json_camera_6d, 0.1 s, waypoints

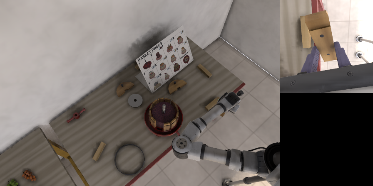R 519 88 1334, 22 25 94, 78 54 -32, 35. Base. Camera 2147, -8 -44 -90
{"arm": {"position": [0.519, 0.088, 1.334], "rotation": [0.589, -0.805, 0.070, 0.777, 0.540, -0.325], "gripper": 0.035}, "base": [0.000, 0.000, 0.000]}

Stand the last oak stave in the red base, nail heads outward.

{"arm": {"position": [0.519, 0.088, 1.334], "rotation": [0.594, -0.801, 0.077, 0.774, 0.543, -0.324], "gripper": 0.029}, "base": [0.008, 0.050, 0.000]}
